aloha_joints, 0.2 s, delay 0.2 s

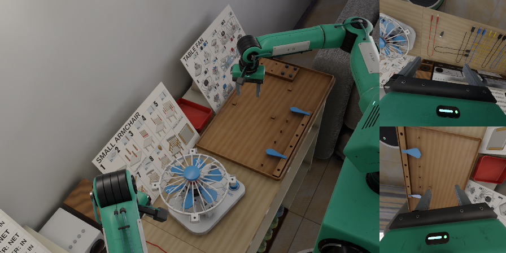R joints 94 66 -89 107 -87 94 -65, 548 -381 237, 1 0 -100, 96 27 1, 61. L joints 106 56 -76 100 105 -115 49, 537 334 428, 0 0 -100, 0 100 0, 110. Torso joints 606. Base. Camera 140 598 1322, 37 -53 -76, -87 -47 -10
[1.854, 0.980, -1.324, 1.751, 1.833, -2.007, 0.850, 1.00, 1.646, 1.152, -1.555, 1.862, -1.523, 1.636, -1.137, 0.56, 0.606, 0.000, 0.000, 0.000]

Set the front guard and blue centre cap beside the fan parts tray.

[1.860, 0.976, -1.322, 1.744, 1.837, -2.014, 0.850, 1.00, 1.719, 0.973, -1.560, 1.885, -1.455, 1.670, -0.995, 0.60, 0.601, 0.000, 0.000, 0.000]
